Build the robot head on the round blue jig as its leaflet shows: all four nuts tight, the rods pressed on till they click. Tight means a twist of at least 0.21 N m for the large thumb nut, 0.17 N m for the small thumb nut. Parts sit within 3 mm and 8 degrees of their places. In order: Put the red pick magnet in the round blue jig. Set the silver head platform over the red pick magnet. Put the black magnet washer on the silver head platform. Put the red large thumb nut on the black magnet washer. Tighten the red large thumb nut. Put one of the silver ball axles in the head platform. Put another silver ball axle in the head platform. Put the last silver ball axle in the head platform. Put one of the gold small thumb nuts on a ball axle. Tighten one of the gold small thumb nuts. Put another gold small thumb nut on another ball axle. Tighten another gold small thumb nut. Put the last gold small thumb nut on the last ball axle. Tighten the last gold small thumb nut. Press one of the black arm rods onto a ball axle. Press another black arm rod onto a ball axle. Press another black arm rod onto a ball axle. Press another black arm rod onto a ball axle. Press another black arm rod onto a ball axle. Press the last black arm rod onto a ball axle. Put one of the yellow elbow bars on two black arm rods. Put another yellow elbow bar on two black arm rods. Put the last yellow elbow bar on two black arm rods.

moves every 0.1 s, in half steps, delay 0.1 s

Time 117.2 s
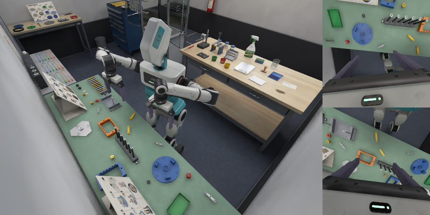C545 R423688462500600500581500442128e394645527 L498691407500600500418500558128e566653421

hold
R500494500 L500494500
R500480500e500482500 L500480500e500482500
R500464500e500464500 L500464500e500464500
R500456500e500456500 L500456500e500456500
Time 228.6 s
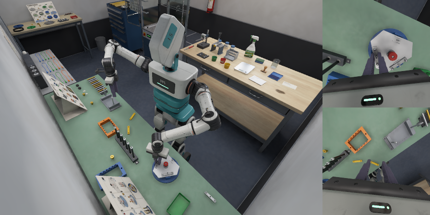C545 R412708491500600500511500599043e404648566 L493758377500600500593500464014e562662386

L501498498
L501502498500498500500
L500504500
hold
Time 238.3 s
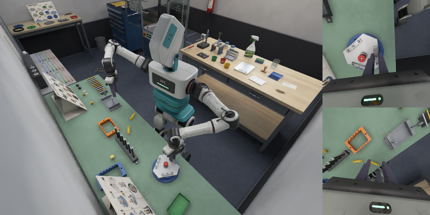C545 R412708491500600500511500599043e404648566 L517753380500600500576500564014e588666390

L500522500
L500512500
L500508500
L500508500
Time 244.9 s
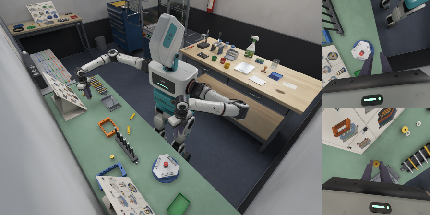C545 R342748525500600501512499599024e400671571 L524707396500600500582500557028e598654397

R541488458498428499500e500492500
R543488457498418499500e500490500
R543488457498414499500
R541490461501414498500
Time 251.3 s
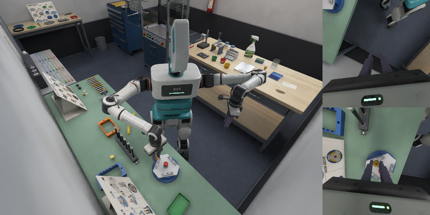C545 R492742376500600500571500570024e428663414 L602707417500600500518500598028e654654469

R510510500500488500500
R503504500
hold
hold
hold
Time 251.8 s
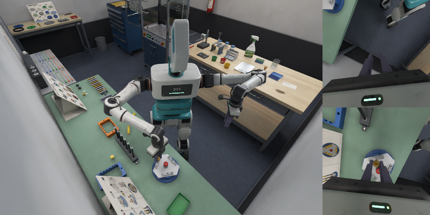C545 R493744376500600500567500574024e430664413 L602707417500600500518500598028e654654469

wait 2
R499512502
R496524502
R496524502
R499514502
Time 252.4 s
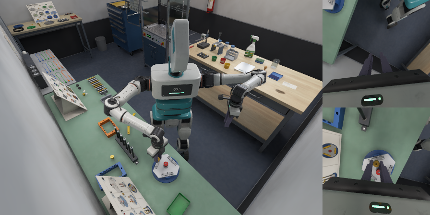C545 R493747376500600500568500574024e429666413 L602707417500600500518500598028e654654469

R500510503
R500510500
hold
R500502500
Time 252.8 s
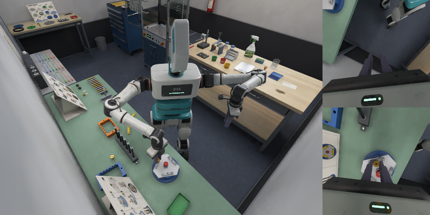C545 R493750376500600500568500574024e429667413 L602707417500600500518500598028e654654469

hold
hold
R500506500
R500512500
R500512500
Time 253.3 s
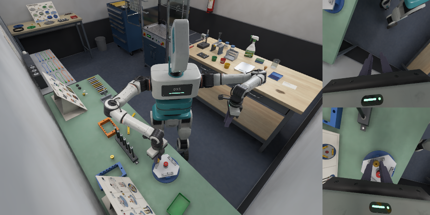C545 R493751377500600500567500574024e429667413 L602707417500600500518500598028e654654469

R500508500500508500500
R500504500500546500500
R500502500500588500500
R500502500500606500500e503492500
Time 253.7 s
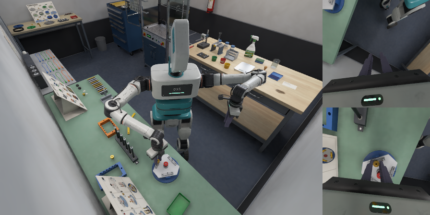C545 R493752377500600500583500556024e429668413 L602707417500600500518500598028e654654469

R500502500500608500500
R500502500500608500500
R501502498500610500500
R501502498500610500500e506490499
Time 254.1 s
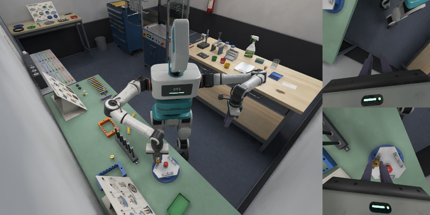C545 R493752377500600500597500477024e430666413 L602707417500600500518500598028e654654469

R501502498500610500500
R501502498500608500500
R501502498500608500500
R501502498500610500500e506490499
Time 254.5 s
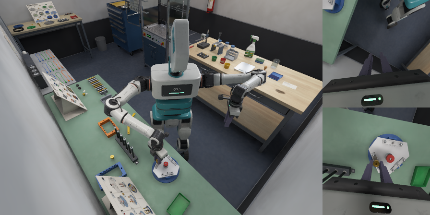C545 R493752376500600500540500408024e430665413 L602707417500600500518500598028e654654469

R501502498500610500500
R501502498500610500500
R501502498500608500500
R500502497500608500500e508488499
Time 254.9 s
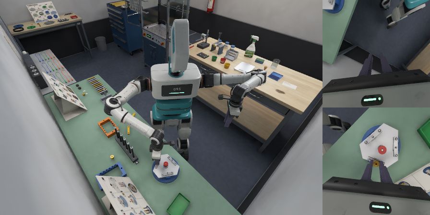C545 R493752376500600500469500405024e431663413 L602707417500600500518500598028e654654469

R500502497500610500500
R500502497500610500500
R500502497500610500500
R500502497500610500500e507486500
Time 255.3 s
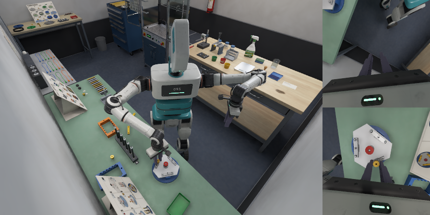C545 R493752376500600500409500459024e432660413 L602707417500600500518500598028e654654469

R500502497500608500500
R500502497500608500500
R500500497500610500500
R500500497500610500500
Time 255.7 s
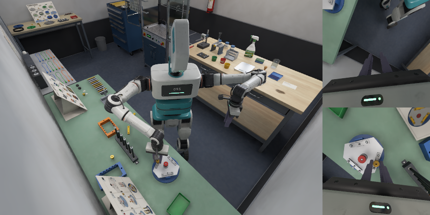C545 R493752376500600500408500539024e433658413 L602707417500600500518500598028e654654469

R498500499500610500500e509482501
R498500499500610500500
R498500499500608500500
R498500499499608502500
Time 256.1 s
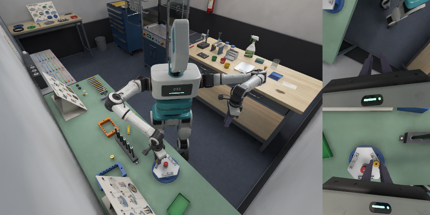C545 R493752376500600500476500597024e435654414 L602707417500600500518500598028e654654469

R498500499499602502500
R498500499500564500500
R498500499500522500500
hold
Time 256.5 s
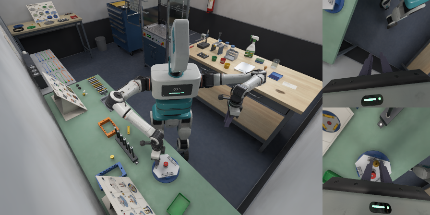C545 R493752376500600500524500597024e436652414 L602707417500600500518500598028e654654469

hold
R498500499500498500514
R498500499500490500510
R500500500500454500500
R501500498500412500500
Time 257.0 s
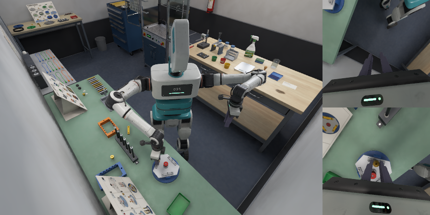C545 R493752376500600500518500598024e436653414 L602707417500600500518500598028e654654469

R501500498500394500500e497510498
R500500500500392500500
R500500500500392500500
R500502500500392500500
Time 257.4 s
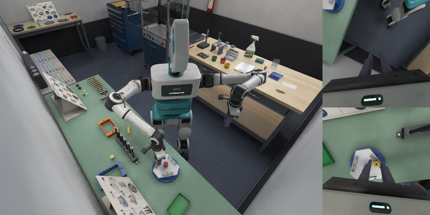C545 R493752376500600500443500582034e434656413 L602707417500600500518500598028e654654469

R500500500500392500500
R500500500498392499500
R500500500500392500500e494508501
R500500500500392500500
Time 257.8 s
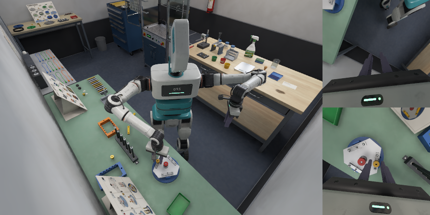C545 R493752376500600500401500515034e433659413 L602707417500600500518500598028e654654469

R500500500500392500500
R500500500500390500500
R500500500500392500500e498506499
R500500500500392500500
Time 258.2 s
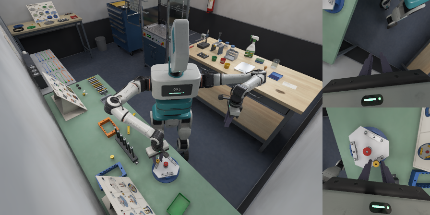C545 R493752376500600500422500437034e432661413 L602707417500600500518500598028e654654469

R500500500500392500500
R500502500501392498500
R500500500501392498500
R500500500500392500500e500502500
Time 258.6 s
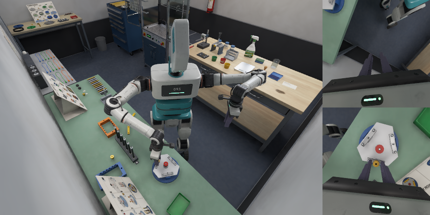C545 R493752376500600500493500400034e430664413 L602707417500600500518500598028e654654469

R502500501500392500500
R502500501500392500500
R500500500500392500500
R498500499500392500500
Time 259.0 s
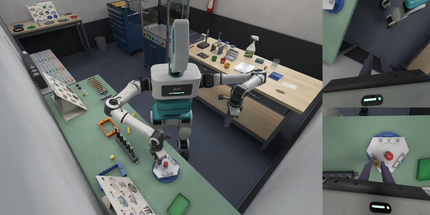C545 R493752376500600500568500426034e430666413 L602707417500600500518500598028e654654469

R500500500500392500500e501504498
R500500500500392500500
R500500500500392500500
R498502499500392500500
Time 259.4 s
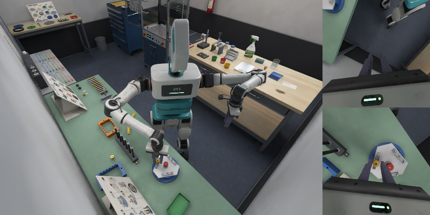C545 R493752376500600500600500499034e430667413 L602707417500600500518500598028e654654469

R500500500500392500500e500502500
R500500500500398500466
R500500500500436500500
R500500500500484500500
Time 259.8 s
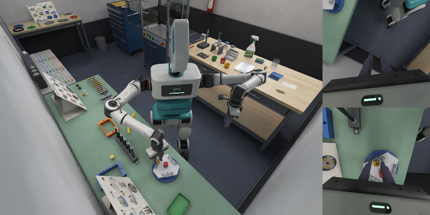C545 R493752376500600500573500568032e430668413 L602707417500600500518500598028e654654469

R500500500500542500500
R500500500500588500500
R500500500500606500500e503492500
R500500500500610500500
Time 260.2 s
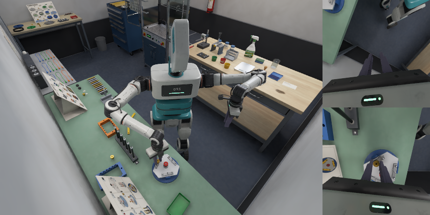C545 R493752376500600500594500535024e430667413 L602707417500600500518500598028e654654469

R500500500500610500500
R500500500500610500500e502488501
R500500500500610500500
R500500500500610500500
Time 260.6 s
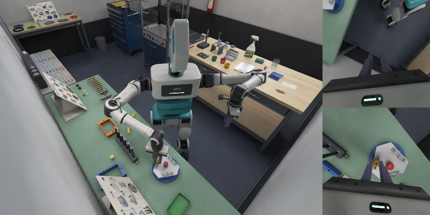C545 R493752376500600500589500454024e430665413 L602707417500600500518500598028e654654469

R500500500500610500500
R500500500502610501500
R501500498502608501500e506490499
R501500498500608500500
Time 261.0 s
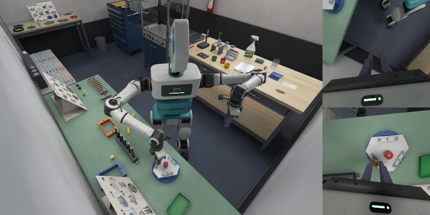C545 R493752376500600500516500401024e431664413 L602707417500600500518500598028e654654469

R501500498500610500500
R501500498500610500500
R501500498500610500500e508488499
R501500498500610500500
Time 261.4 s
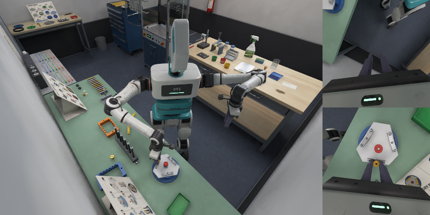C545 R493752376500600500447500415024e431662413 L602707417500600500518500598028e654654469

R501500498500610500500
R501500498500610500500
R501500498500610500500e507484500
R501500498500610500500
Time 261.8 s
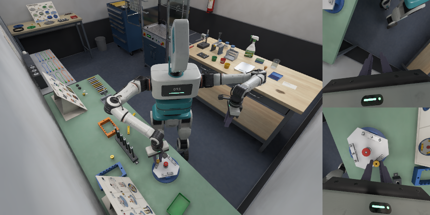C545 R493753377500600500402500483024e432660413 L602707417500600500518500598028e654654469

R500500497500610500500
R500500497500610500500
R500500497500610500500
R500500497500610500500e512480501
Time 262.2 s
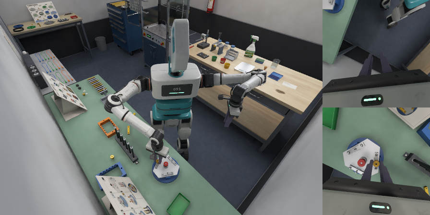C545 R493753377500600500428500569024e433658413 L602707417500600500518500598028e654654469

R500500497500610500500
R498500499500610500500
R498500499500610500500
R498500499502602501500
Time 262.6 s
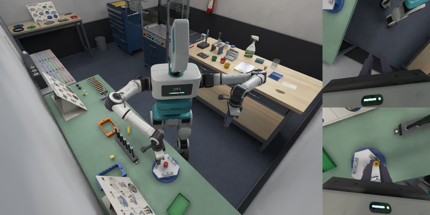C545 R493753376500600500492500600024e435654414 L602707417500600500518500598028e654654469

R498500499502564501500
hold
hold
R498500499500500500500
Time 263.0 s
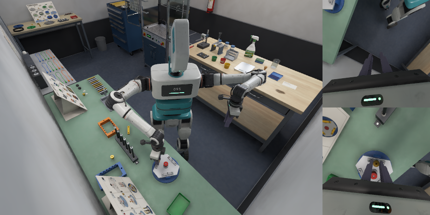C545 R493753376500600500530500595024e436653414 L602707417500600500518500598028e654654469

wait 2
R498500499500498500515
R498500499500490500510
R500500500500452500500
R500500500500412500500
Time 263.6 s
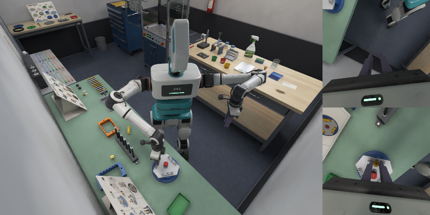C545 R493753376500600500515500599032e436653413 L602707417500600500518500598028e654654469

R500502500500394500500
R500500500500392500500e494514498
R500500500500392500500
R500500500500392500500
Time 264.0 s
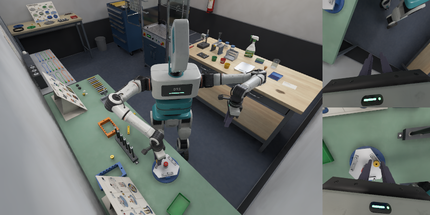C545 R493753376500600500431500573034e434657413 L602707417500600500518500598028e654654469

R500502500500392500500
R500500500500392500500e496510499
R500500500500392500500
R500500500498392499500
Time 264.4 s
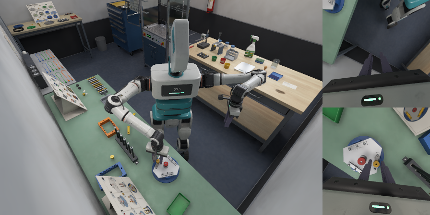C545 R493753376500600500400500510034e433660413 L602707417500600500518500598028e654654469

R500500500500392500500e494508501
R500500500500392500500
R500500500500392500500
R500500500500392500500
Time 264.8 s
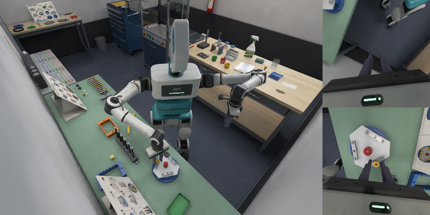C545 R493753376500600500425500434034e432662413 L602707417500600500518500598028e654654469

R500500500500392500500e498508499
R500500500500392500500
R500500500501392498500
R500500500500392500500e497506500
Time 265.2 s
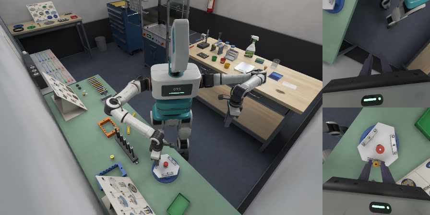C545 R493753376500600500497500400034e431664413 L602707417500600500518500598028e654654469

R500500500500392500500
R502500501500390500500
R500500500500392500500
R500500500500392500500e500502500
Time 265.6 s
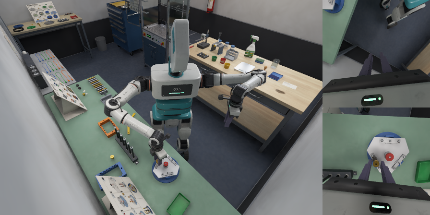C545 R493753376500600500571500430034e430666413 L602707417500600500518500598028e654654469

R500500500500392500500
R500500500500392500500
R500502500500392500500
R498500499500392500500
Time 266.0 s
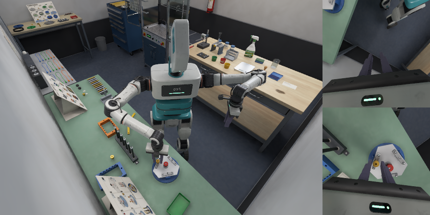C545 R493753376500600500600500504034e430667413 L602707417500600500518500598028e654654469

R500500500500392500500e500498500
R500500500500398500466
R500500500499436502500
R500502500499484502500
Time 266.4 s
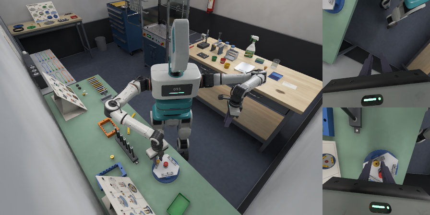C545 R493753376500600500575500566030e430668413 L602707417500600500518500598028e654654469

R500500500500542500500
R500500500500586500500
R500500500500606500500
R500500500500608500500e503494500
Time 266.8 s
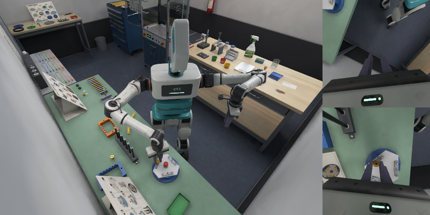C545 R493753376500600500598500520024e430668413 L602707417500600500518500598028e654654469

R500500500500608500500
R500500500500610500500
R500500500500610500500e502488501
R500500500500608500500
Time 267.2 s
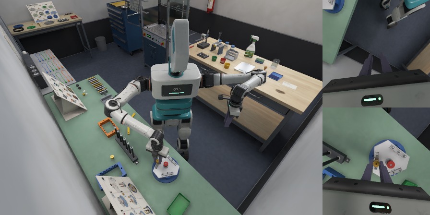C545 R493753376500600500581500442023e430666413 L602707417500600500518500598028e654654469

R500500500500608500500
R500500500500608500500
R500500500500608500500e506490499
R501500498500608500500
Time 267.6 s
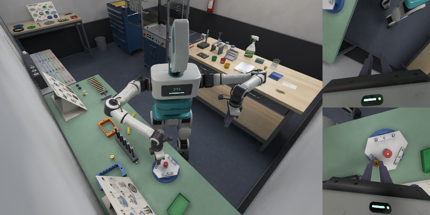C545 R493753376500600500513500401023e431664413 L602707417500600500518500598028e654654469

R501500498500610500500
R501500498500610500500
R501500498500608500500e506490499
R501500498500608500500
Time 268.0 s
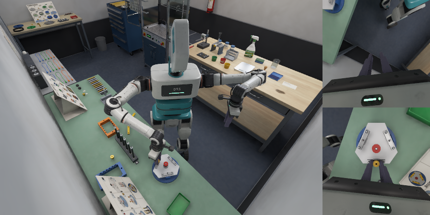C545 R493753376500600500436500423023e431663413 L602707417500600500518500598028e654654469

R501500498500608500500
R501500498500608500500e507486500
R501500498500610500500
R501500498500610500500
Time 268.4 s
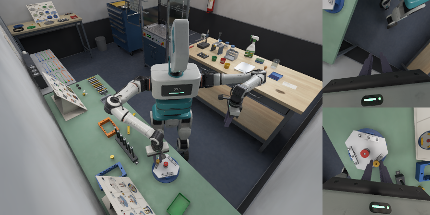C545 R493753376500600500400500495023e432660413 L602707417500600500518500598028e654654469

R501500498500608500500
R501500498500608500500
R501500498500608500500e510484500
R500500497500608500500
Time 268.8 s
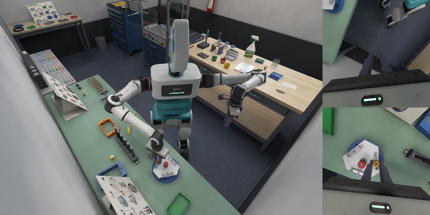C545 R493753376500600500428500569023e434657413 L602707417500600500518500598028e654654469

R498500499500608500500
R498502499500610500500
R500502500502610501500
R500502500502600501500
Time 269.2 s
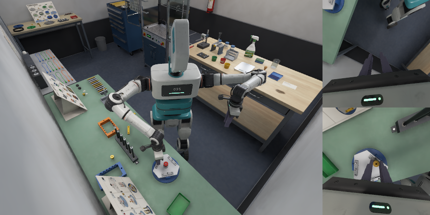C545 R493753376500600500502500600023e435655413 L602707417500600500518500598028e654654469

R500500500500562500500
R500500500500522500500
hold
hold
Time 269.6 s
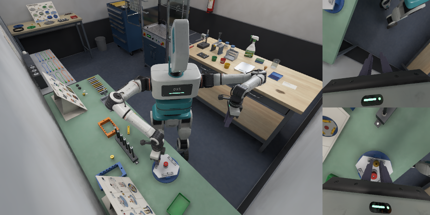C545 R493753376500600500529500596023e436654413 L602707417500600500518500598028e654654469

R500500500500500500515
R500500500500490500510
R500500500500452500500e501502498
R500500500500414500500
R500502500500396500500
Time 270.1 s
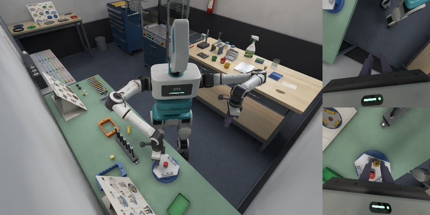C545 R493753376500600500496500600033e435654413 L602707417500600500518500598028e654654469

R498502499500392500500
R498500499500392500500
R500498500500392500500
R502500501500392500500e498508499
